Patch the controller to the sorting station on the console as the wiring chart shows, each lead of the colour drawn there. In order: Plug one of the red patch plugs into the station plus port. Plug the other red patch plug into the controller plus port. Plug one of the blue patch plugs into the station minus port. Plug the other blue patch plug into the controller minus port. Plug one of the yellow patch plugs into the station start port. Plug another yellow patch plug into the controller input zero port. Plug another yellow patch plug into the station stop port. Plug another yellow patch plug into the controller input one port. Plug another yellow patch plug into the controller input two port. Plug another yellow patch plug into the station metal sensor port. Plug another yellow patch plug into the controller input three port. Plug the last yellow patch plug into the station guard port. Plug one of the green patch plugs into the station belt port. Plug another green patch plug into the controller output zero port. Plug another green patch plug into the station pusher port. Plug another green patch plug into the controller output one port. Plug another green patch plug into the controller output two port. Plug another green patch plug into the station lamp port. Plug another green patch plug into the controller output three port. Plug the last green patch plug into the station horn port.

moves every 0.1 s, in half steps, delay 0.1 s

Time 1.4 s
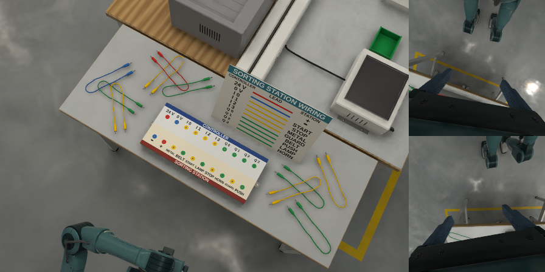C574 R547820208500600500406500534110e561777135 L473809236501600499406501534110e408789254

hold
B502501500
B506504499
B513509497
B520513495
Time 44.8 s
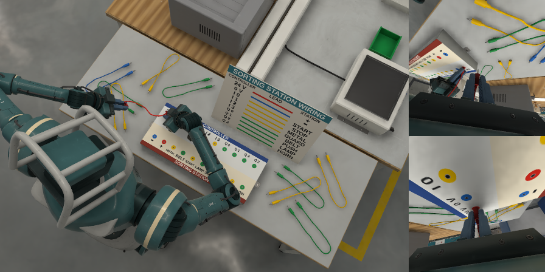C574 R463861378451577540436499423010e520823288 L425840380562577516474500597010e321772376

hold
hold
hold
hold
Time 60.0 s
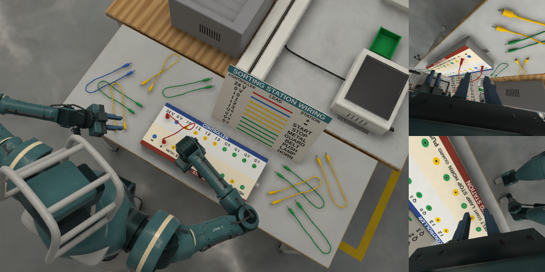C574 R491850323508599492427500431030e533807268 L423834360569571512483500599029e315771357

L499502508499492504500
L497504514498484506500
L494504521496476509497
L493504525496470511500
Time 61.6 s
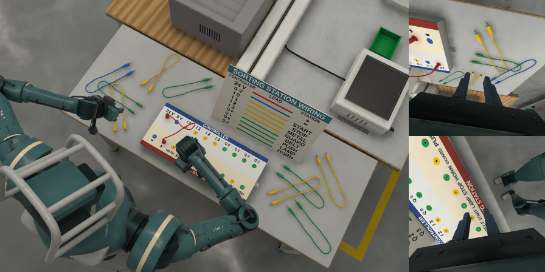C574 R491850323508599492427500431030e533807268 L418839379525590536417501555030e332774370

L491506522487466506500
L493506523487466506500
L494506521487468506500
L494504521488468504500
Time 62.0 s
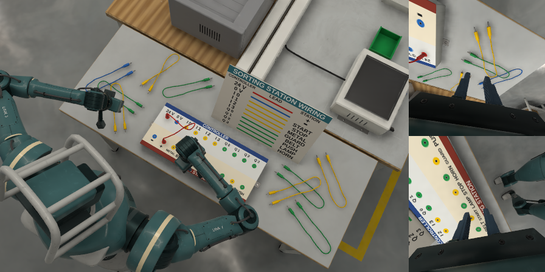C574 R491850323508599492427500431030e533807268 L416841385511595530404502529030e337774373

L494506521488466504500
L494506521487466501500
L496506522487468501500
L496506522487468499500
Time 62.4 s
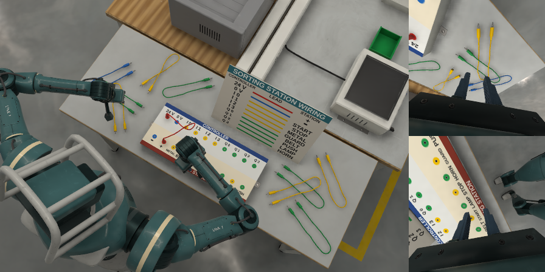C574 R491850323508599492427500431030e533807268 L415842389503597523400501507030e340775374

L497506520487466499500e509496505
L495504519485466499500
L496502522486468497500
L496504522488468498500
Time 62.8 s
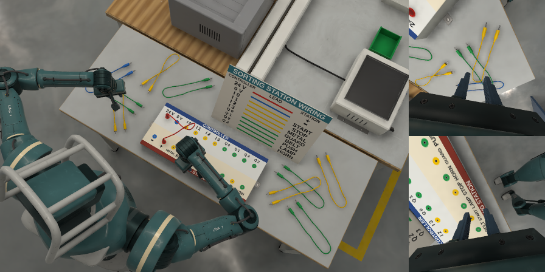C574 R491850323508599492427500431030e533807268 L414843394499599513402501482030e342775375

L497508520489466496500
L499508521487466495500
L499508521487468495500
L501510520488468493500
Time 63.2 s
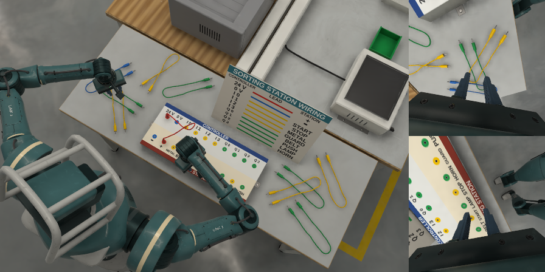C574 R491850323508599492427500431030e533807268 L413844399500600503409501457030e343776375

L506510519486468491500
L506512519487468489500
L506516519487468489500
L504516519487468489500
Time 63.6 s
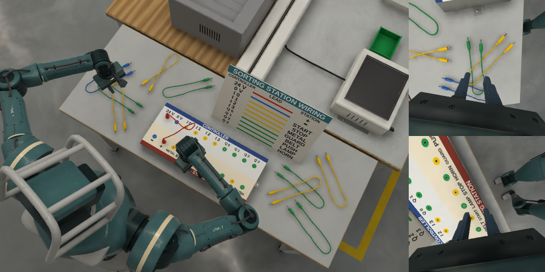C574 R491850323508599492427500431030e533807268 L414847403507600494423501437030e343778375

L506516519490468488500
L505514521490468488500e497504497
L505514521490468488500
L507514522492468486500
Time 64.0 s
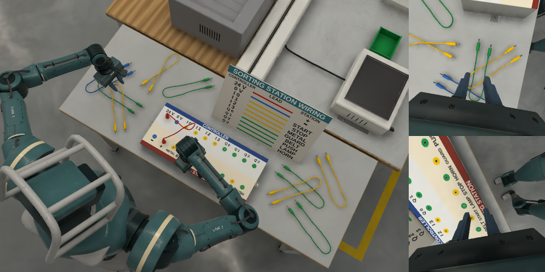C574 R491850323508599492427500431030e533807268 L414850407518598488440501420030e343780374

L507514522493468485500
L507514522493468485500
L507514522493468485500
L507514522496468483500
